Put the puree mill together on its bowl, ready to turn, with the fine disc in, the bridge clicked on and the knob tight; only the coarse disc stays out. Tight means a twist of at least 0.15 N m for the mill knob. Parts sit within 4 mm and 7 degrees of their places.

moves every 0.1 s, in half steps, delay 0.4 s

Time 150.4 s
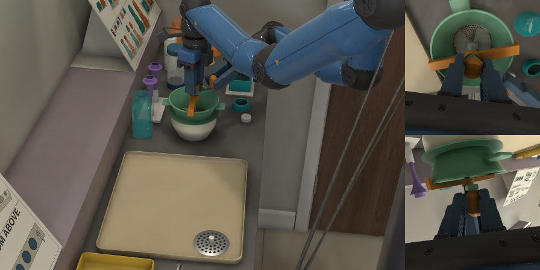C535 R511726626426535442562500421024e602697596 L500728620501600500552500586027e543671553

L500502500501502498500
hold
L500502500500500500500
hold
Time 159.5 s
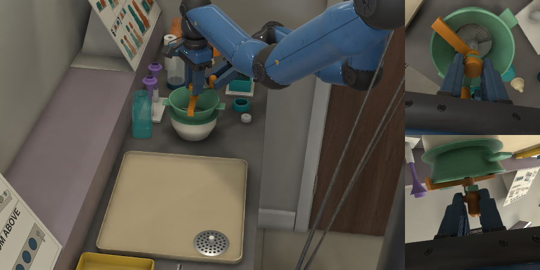C535 R511726626426535442562500421024e602697596 L500728620500600500454500589027e543671553

L499502502500534500500
L500502500502536501500
L500502500502536501500
L499500502500536500500
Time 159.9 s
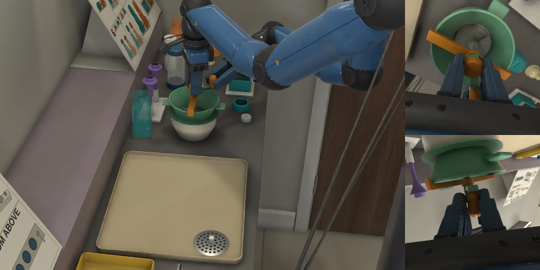C535 R511726626426535442562500421024e602697596 L500728620500600500480500598027e543672553

L499500502500536500500
L499502502502536501500
L500502500502536499500
L500502500502536499500
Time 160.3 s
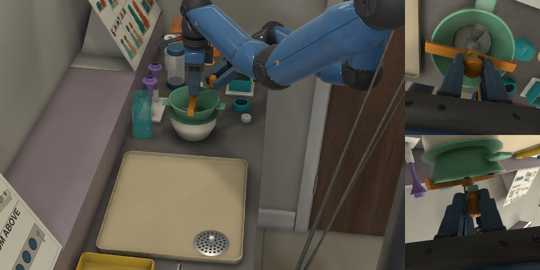C535 R511726626426535442562500421024e602697596 L500728620500600500508500600027e543672553

L499500502500536500500
L499502502500536500500
L500502500502536501500
L500502500502536501500
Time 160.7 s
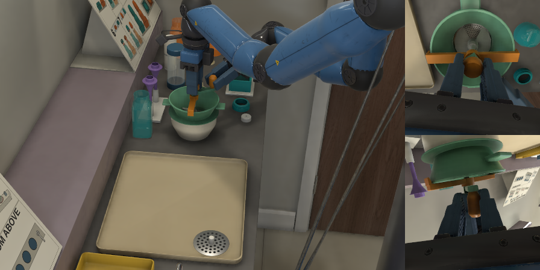C535 R511726626426535442562500421024e602697596 L500728620500600500535500594027e543671553

L499500502501526498500
L499500502501512498500
hold
hold
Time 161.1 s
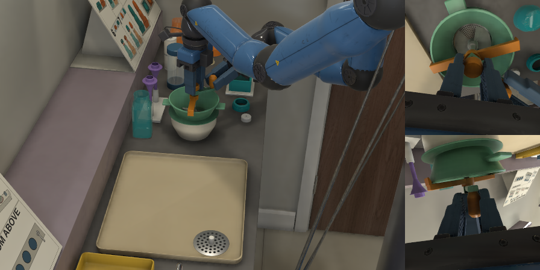C535 R511726626426535442562500421024e602697596 L500728620500600500560500580027e543672553

L500500500502500501514
L500500500502500501509
hold
hold
hold
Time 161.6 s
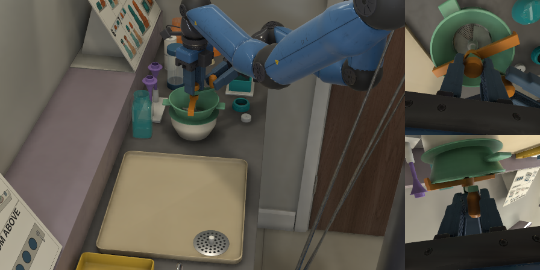C535 R511726626426535442562500421024e602697596 L500728620501600500567500574027e543671553

hold
hold
hold
L500498500500492500500
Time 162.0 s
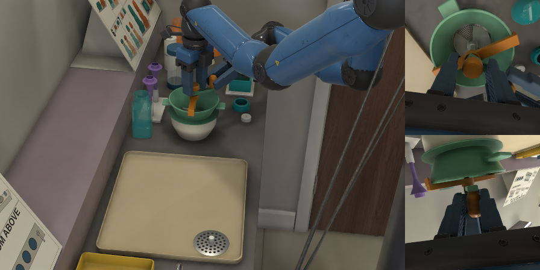C535 R511726626426535442562500421024e602697596 L500728620500600500567499574039e543672552

L500498500500456500500
L500500500500418500500
L501500498498404499500
L501500498498400499500
L500500500500398500500
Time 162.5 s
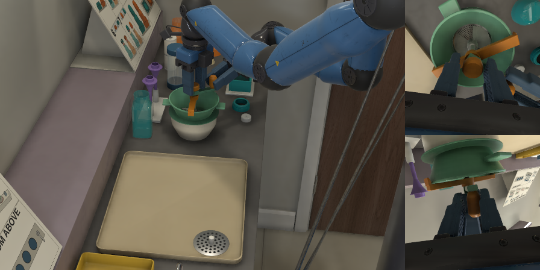C535 R511726626426535442562500421024e602697596 L500728620500600500565499576036e543672552

L499500502500400500500
L500498500500400500500
L500498500500400500500
L501500498500398500500
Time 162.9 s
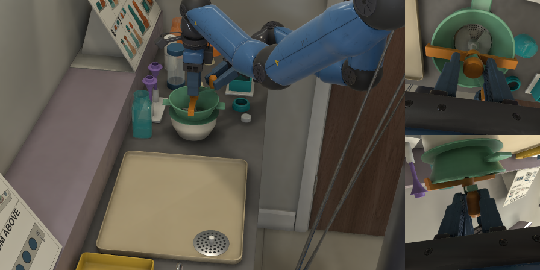C535 R511726626426535442562500421024e602697596 L500728620501600500502500600036e543671553

L500500500500398500500
L500500500498400499500
L500498500498400499500
L502498501500400500500
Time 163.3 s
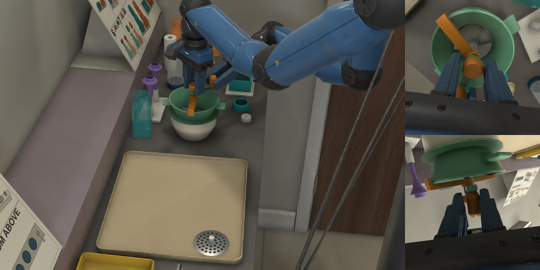C535 R511726626426535442562500421024e602697596 L500728620500600500431500573036e543672552

L502500501500400500500
L500500500500398500500
L500498500500398500500
L501498498500400500500
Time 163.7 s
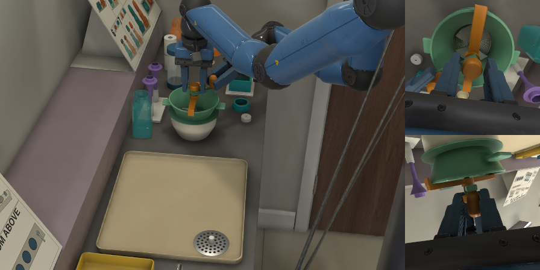C535 R511726626426535442562500421024e602697596 L500728620500600500400500503036e543671553

L501500498500406500500
L500500500500442500500
L500500500500482500500
hold
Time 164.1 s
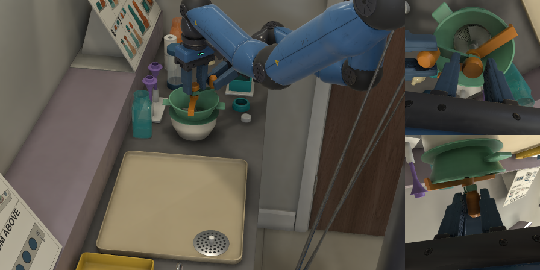C535 R511726626426535442562500421024e602697596 L500728620500600500427500432036e543671553

L500500500500500500500
hold
L500498500500500500494
hold
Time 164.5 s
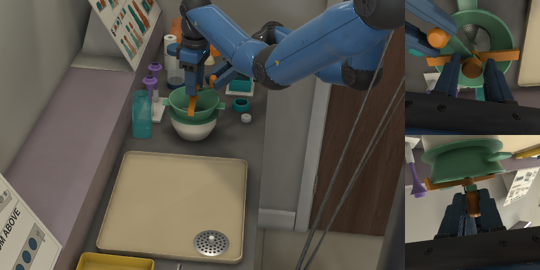C535 R511726626426535442562500421024e602697596 L500728620500600500464500407036e543672553

hold
L500500500500500500494
hold
L500500500500500500494
hold
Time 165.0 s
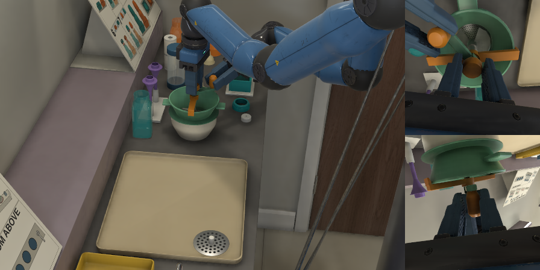C535 R511726626426535442562500421024e602697596 L500728620500600500464500407030e543671553

L500500500500500500494
hold
hold
hold
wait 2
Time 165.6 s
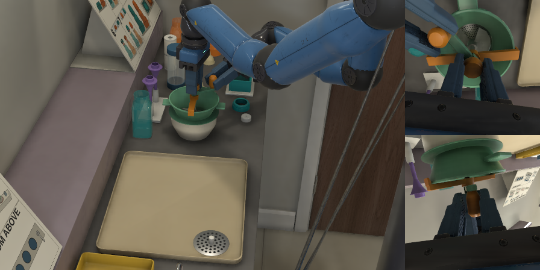C535 R511726626426535442562500421024e602697596 L500728620500600500464500407026e543671553

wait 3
L500500500500508500500
L500500500500524500500
L500502500500534500500
L501502498500536500500
L501502498500536500500
L500502500500536500500
L500502500500536500500
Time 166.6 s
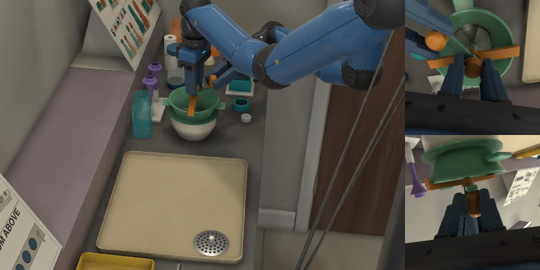C535 R511726626426535442562500421024e602697596 L500728620500600500453500412026e543671553

L500502500500536500500
L500502500500536500500
L500502500500536500500
L501502498500536500500
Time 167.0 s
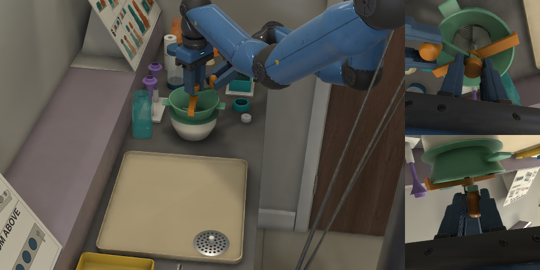C535 R511726626426535442562500421024e602697596 L500728620500600500430500428026e543671553

L501502498500536500500
L500502500500536500500
L500500500501536498500
L500502500501536498500
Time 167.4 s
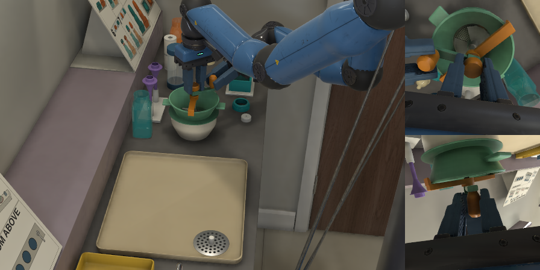C535 R511726626426535442562500421024e602697596 L500728620500600500413500450026e543671553

L500502500500536500500
L502502499500536500500
L501500498500536500500
L500502500500536500500
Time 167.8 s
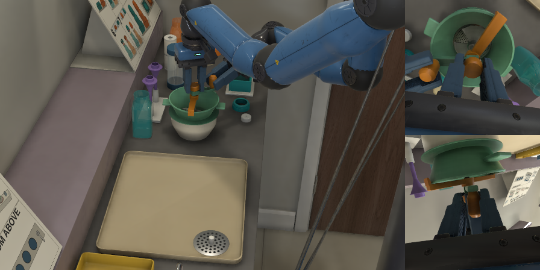C535 R511726626426535442562500421024e602697596 L500728620500600500403500476026e543671553

L500502500500536500500
L500502500500536500500
L500500500500536500500
L500500500501536498500
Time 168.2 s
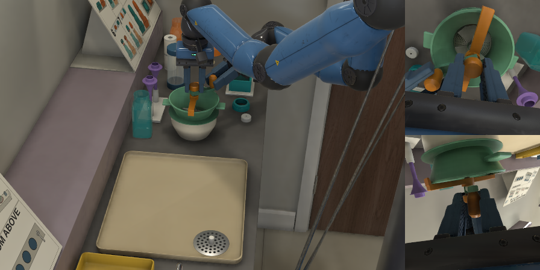C535 R511726626426534442562500421024e602697596 L500728620500600500400500504026e543672553

L500502500501536498500
L500502500500536500500
L501502498500536500500
L501500498500536500500
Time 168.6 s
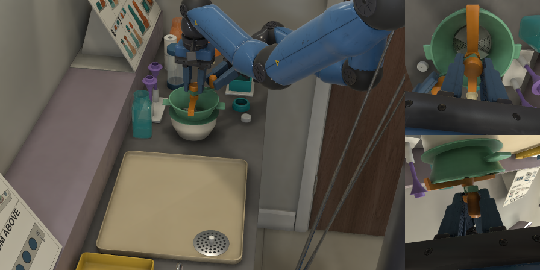C535 R511726626426535442562500421024e602697596 L500728620500600500405500531026e543671553

L500502500500536500500
L500502500500536500500
L500500500500534500500
L500500500500534500500
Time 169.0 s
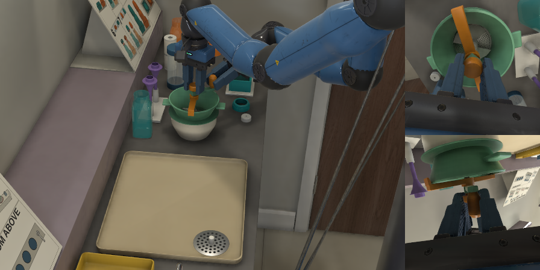C535 R511726626426535442562500421024e602697596 L500728620500600500418500557026e543671553

L500502500500536500500
L500502500500536500500
L500500500500536500500
L500500500500536500500
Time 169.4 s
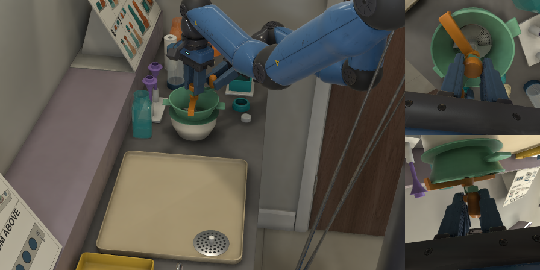C535 R511726626426535442562500421024e602697596 L500728620500600500436500577026e543671553

L500502500500536500500
L500502500500536500500
L500502500500536500500
L500500500500536500500
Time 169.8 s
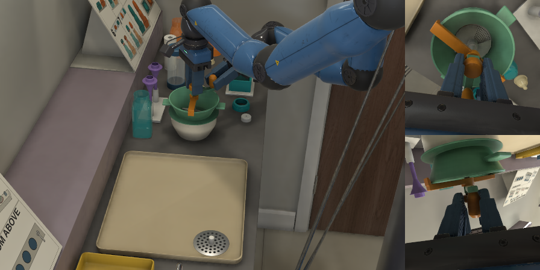C535 R511726626426535442562500421024e602697596 L500728620500600500460500592026e543671553

L500500500500536500500
L500502500500536500500
L500502500500534500500
L500502500500534500500
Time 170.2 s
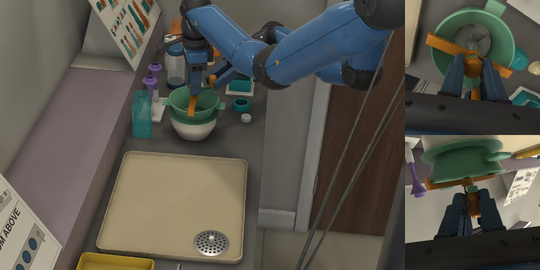C535 R511726626426535442562500421024e602697596 L500728620500600500487500599026e543671553

L500500500500536500500
L500502500500536500500
L500502500500536500500
L500502500500536500500
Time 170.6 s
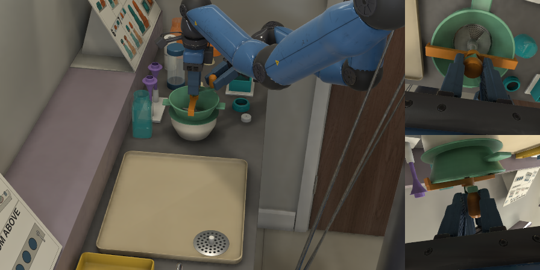C535 R511726626426535442562500421024e602697596 L500728620500600500515500599026e543671553

L500500500500536500500
L500500500500536500500
L500502500500536500500
L500502500500528500500
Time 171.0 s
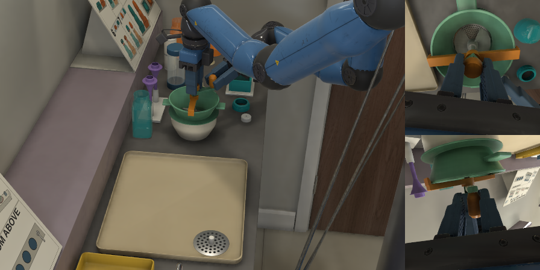C535 R511726626426535442562500421024e602697596 L500728620500600500542500591026e543671553

hold
hold
hold
L500502500500500500515
